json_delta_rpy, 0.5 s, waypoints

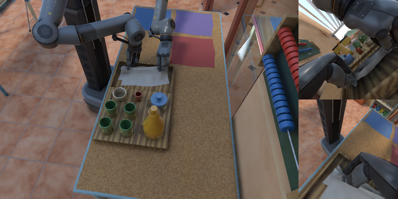R 347 -275 56, 2 -48 -88, -27 84 -46, 0, tips 22 37 124, 24 53 123, 6 50 120, -13 40 66. L 504 -231 60, 21 -43 -88, -19 87 -46, 0, tips 23 -38 124, 24 -54 123, 6 -50 120, -13 -41 67. Base. Camera 736 -952 836, -22 54 -81, 92 39 0

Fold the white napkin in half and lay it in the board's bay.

{"right": {"position": {"x": -0.7, "y": 0.8, "z": 24.6}, "rotation": {"roll": 4.7, "pitch": 3.0, "yaw": -0.7}, "thumb": {"thumb_x": 1.3, "thumb_y": 7.1, "thumb_z": -1.7}, "index": {"index_x": -0.9, "index_y": -4.4, "index_z": -1.9}, "middle": {"middle_x": 0.0, "middle_y": -0.1, "middle_z": -0.1}, "ring": {"ring_x": -0.2, "ring_y": 0.6, "ring_z": -0.2}}, "left": {"position": {"x": -1.0, "y": 2.5, "z": 23.8}, "rotation": {"roll": 6.0, "pitch": -0.5, "yaw": 0.5}, "thumb": {"thumb_x": -0.1, "thumb_y": -5.3, "thumb_z": -1.5}, "index": {"index_x": 0.0, "index_y": 5.6, "index_z": -2.1}, "middle": {"middle_x": 0.0, "middle_y": 0.2, "middle_z": -0.1}, "ring": {"ring_x": -0.4, "ring_y": 0.0, "ring_z": 0.1}}, "base": {"forward": -0.1, "left": 0.0, "turn_left": 0.0}}
